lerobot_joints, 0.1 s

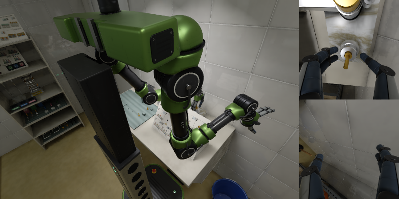R joints 24 -1 120 -6 -99 -5, 539 -437 294, 78 -37 -50, 51 -9 86, 126, tips 0 -75 146, 12 74 147, -12 74 147. L joints -26 22 67 -13 -57 -156, 598 -14 107, -9 1 -100, 99 -11 -9, 53, tips 0 36 145, 12 -35 147, -12 -35 146. Torso joints 770. Base. Camera -224 -471 939, 48 63 -61, 73 -67 -12
{"right_j1.pos": 23.5, "right_j2.pos": -1.4, "right_j3.pos": 120.3, "right_j4.pos": -5.7, "right_j5.pos": -98.9, "right_j6.pos": -5.3, "right_grip.pos": 100, "right_thumb_x.pos": 0.0, "right_thumb_y.pos": -74.9, "right_thumb_z.pos": 145.6, "right_index_x.pos": 11.5, "right_index_y.pos": 73.7, "right_index_z.pos": 146.7, "right_middle_x.pos": -11.5, "right_middle_y.pos": 73.7, "right_middle_z.pos": 146.7, "left_j1.pos": -26.1, "left_j2.pos": 22.1, "left_j3.pos": 67.3, "left_j4.pos": -13.3, "left_j5.pos": -56.6, "left_j6.pos": -156.1, "left_grip.pos": 42, "left_thumb_x.pos": 0.0, "left_thumb_y.pos": 35.9, "left_thumb_z.pos": 145.5, "left_index_x.pos": 11.5, "left_index_y.pos": -34.7, "left_index_z.pos": 146.6, "left_middle_x.pos": -11.5, "left_middle_y.pos": -34.5, "left_middle_z.pos": 146.3, "t1.pos": 769.5, "forward.pos": 0.0, "left.pos": 0.0, "turn_left.pos": 0.0}

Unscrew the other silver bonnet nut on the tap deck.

{"right_j1.pos": 23.6, "right_j2.pos": -1.4, "right_j3.pos": 120.3, "right_j4.pos": -5.7, "right_j5.pos": -98.8, "right_j6.pos": -5.3, "right_grip.pos": 100, "right_thumb_x.pos": 0.0, "right_thumb_y.pos": -74.8, "right_thumb_z.pos": 145.6, "right_index_x.pos": 11.5, "right_index_y.pos": 73.6, "right_index_z.pos": 146.8, "right_middle_x.pos": -11.5, "right_middle_y.pos": 73.6, "right_middle_z.pos": 146.8, "left_j1.pos": -26.0, "left_j2.pos": 22.1, "left_j3.pos": 66.3, "left_j4.pos": -13.2, "left_j5.pos": -55.6, "left_j6.pos": -156.2, "left_grip.pos": 42, "left_thumb_x.pos": 0.0, "left_thumb_y.pos": 36.3, "left_thumb_z.pos": 145.4, "left_index_x.pos": 11.5, "left_index_y.pos": -35.0, "left_index_z.pos": 146.6, "left_middle_x.pos": -11.5, "left_middle_y.pos": -34.8, "left_middle_z.pos": 146.4, "t1.pos": 769.6, "forward.pos": 0.1, "left.pos": -0.1, "turn_left.pos": 0.0}
